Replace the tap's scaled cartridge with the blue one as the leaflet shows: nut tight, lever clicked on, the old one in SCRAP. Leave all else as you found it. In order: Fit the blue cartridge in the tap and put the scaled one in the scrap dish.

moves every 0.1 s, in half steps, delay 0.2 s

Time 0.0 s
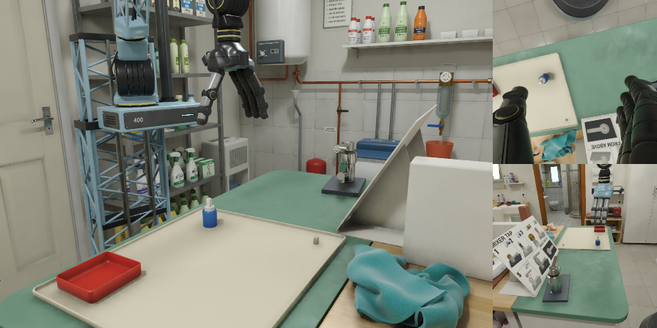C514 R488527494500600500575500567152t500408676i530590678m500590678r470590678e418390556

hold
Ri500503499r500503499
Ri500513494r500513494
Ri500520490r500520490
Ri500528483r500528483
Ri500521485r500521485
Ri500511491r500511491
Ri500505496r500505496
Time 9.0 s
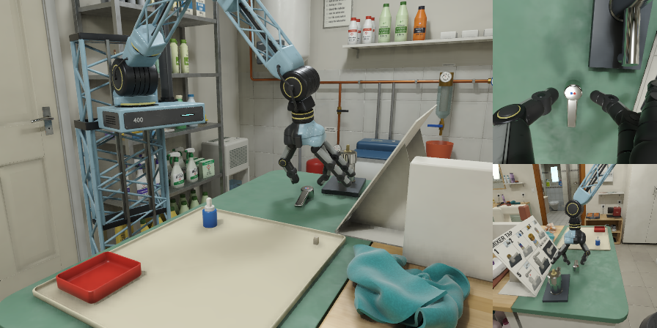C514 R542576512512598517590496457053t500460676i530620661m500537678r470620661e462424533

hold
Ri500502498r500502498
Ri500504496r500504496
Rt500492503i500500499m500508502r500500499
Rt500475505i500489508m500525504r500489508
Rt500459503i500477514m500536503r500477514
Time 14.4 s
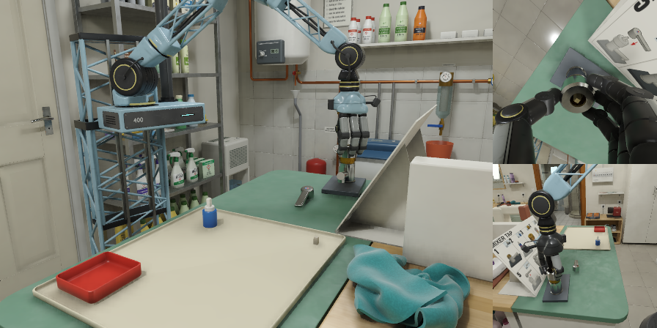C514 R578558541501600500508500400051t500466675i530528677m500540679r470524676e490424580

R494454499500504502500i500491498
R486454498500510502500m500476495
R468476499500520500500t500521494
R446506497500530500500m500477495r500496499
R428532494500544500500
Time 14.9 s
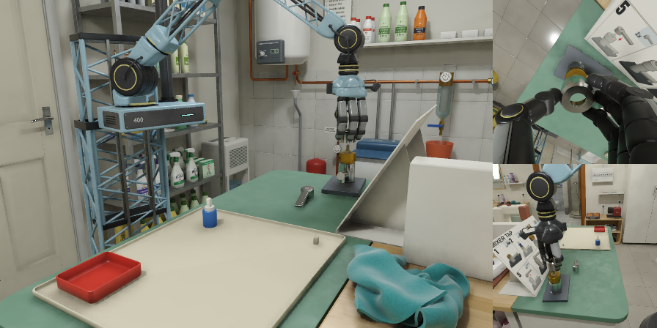C514 R575547541500600500500500400051t500466675i530528677m500540679r470523676e485417582

R417544490500556500500
R413552489500564500500
R412558491500568502500
R422564493500566502500t500520494i500492498
R432570493500562500500
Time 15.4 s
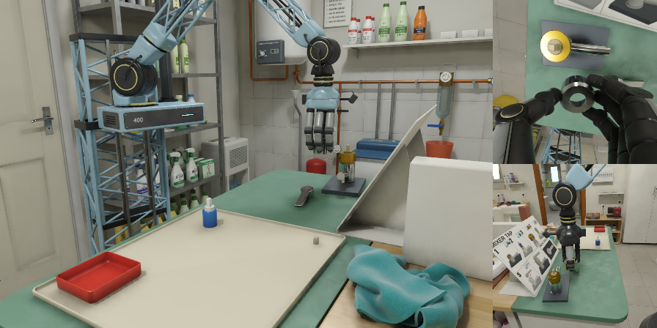C514 R553560539500600500450500413051t500466675i530528677m500540679r470524676e481413586

R452578494500554500500
R474582498500542500500
R490572498500526502500
R496552499498514502500
R498532500
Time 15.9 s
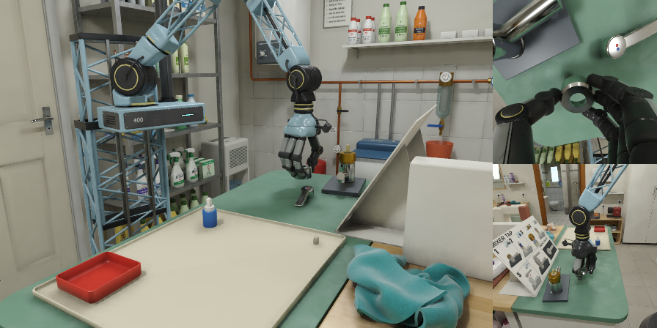C514 R542580538500600500418500443051t500466675i530528677m500540679r470524676e488420585

R500522502
R500512500t500519495
R500504500
hold
hold
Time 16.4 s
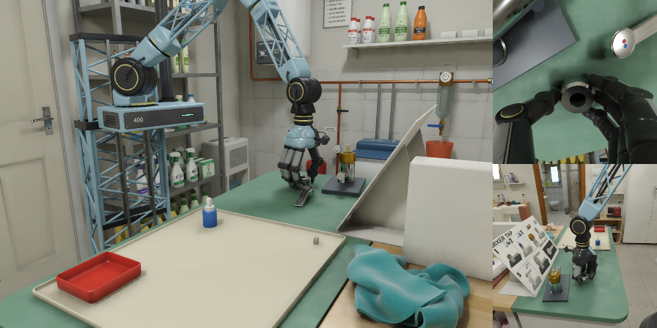C514 R542585538499600499416499445051t500465675i530527677m500540679r470523676e491423585

R500500500502500498500t500513497i500495499m500485498r500498500
Rt500503500i500499500m500496500r500499500
Rt500499500i500501500m500501500r500501500
hold
Ri500501500m500501500r500502500
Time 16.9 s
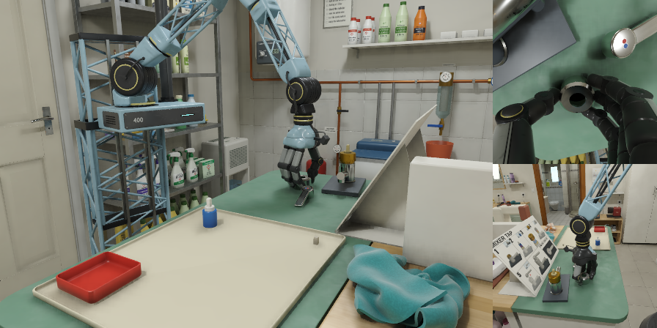C514 R542585538500600500416500445054t500464676i530528678m500541679r470523676e491423584

R498498500t500500499i500501500m500501500
R498484500t500497500i500504500m500504500r500504500
R500468500t500492500i500512500m500507499r500513501
R500456500t500489500i500516500m500509499r500519501
R504448499500504500500t500488500i500515500m500509499r500519501
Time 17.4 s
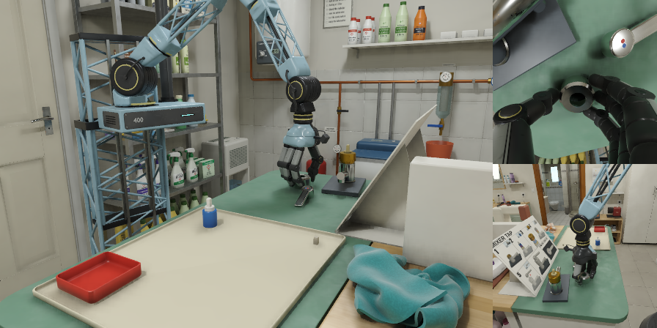C514 R542582538500600500416500445061t500460676i530533678m500545679r470529677e489421585

R524438492500520500500t500491500i500510500m500507500r500513501
R547430486500538500500t500495500m500503500e496490526
R565428485500554502500e509504530
R574434484500566502500m500498500e521516534
R584448494502570500500m500497500r500501500e532530536
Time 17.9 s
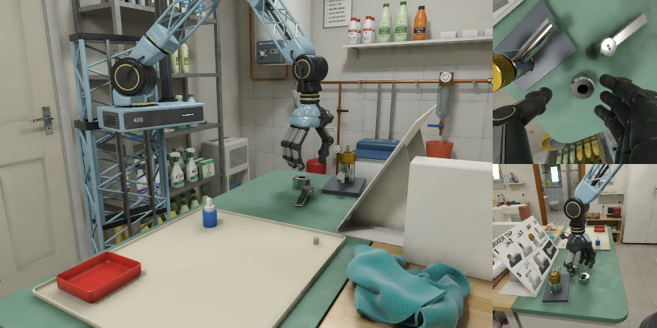C514 R551565536500600500405500469081t500449676i530549678m500554678r470548678e487417591

R590464507502570498500m500497500e540542537
R592478520500564500500m500497500e542548538
R587486527500554500500
R567498523500538498500
R542510515500522498500
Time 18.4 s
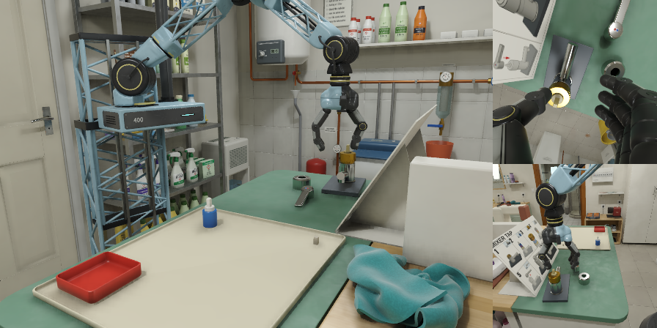C514 R574555538500600501404500528078t500449676i530549678m500550678r470549678e497428600

R517510507
hold
hold
R500500498500500500500
hold
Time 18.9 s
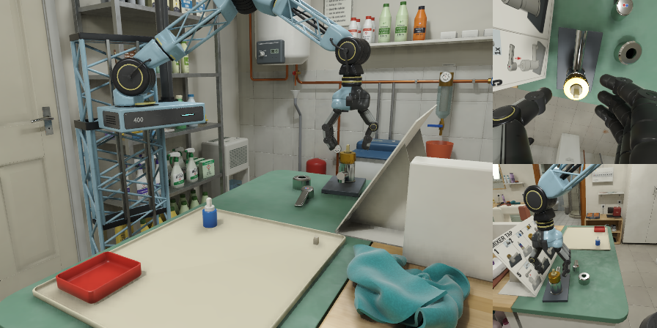C514 R579557540500600501407500537078t500449676i530549678m500550678r470549678e499431602

hold
R498520500498500500500t500502500i500498500m500498500r500498500
R498540500498502500500t500505500i500495500m500495500r500495500
R500542500t500509500i500491500m500492500r500491500
R500528498t500511500i500489500m500489500r500489500
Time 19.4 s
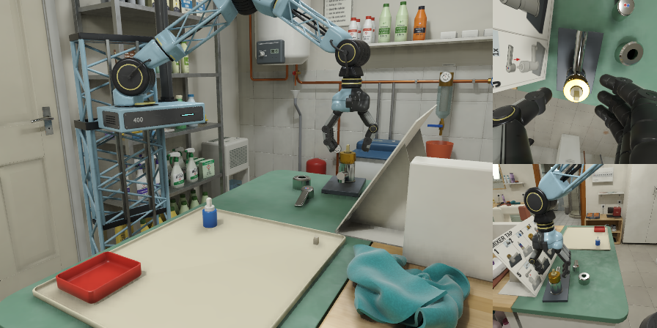C514 R579561540500600500408500538075t500450676i530547678m500548678r470547678e501434602

R498514498t500512500i500489500m500489500r500489500
Rt500512500i500489500m500488500r500489500
Rt500512500i500489500m500488500r500489500
Rt500512500i500489500m500501500r500488500
R500500500t500501499i500501500m500498499r500500499
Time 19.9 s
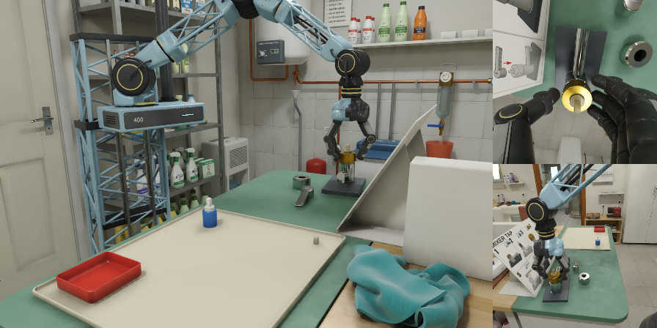C514 R579565540500600500408500538047t500466676i530531678m500536679r470531678e502436601

Rt500509496i500499499m500491497r500498498
Rt500518493i500495498m500484496r500495497
Rt500524491i500490497m500483496r500490497
Rt500522492
Rt500524491i500493498m500479495r500492498
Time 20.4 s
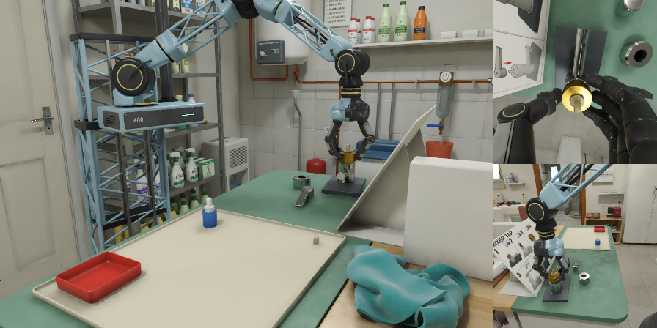C514 R580565540500600500408500538044t500470675i530523676m500537678r470523676e502436601

R498498502500492500500t500524491m500478495
R498496502500460500500
R497496504500426500500
R497496504500408500500
R495496503500404498500
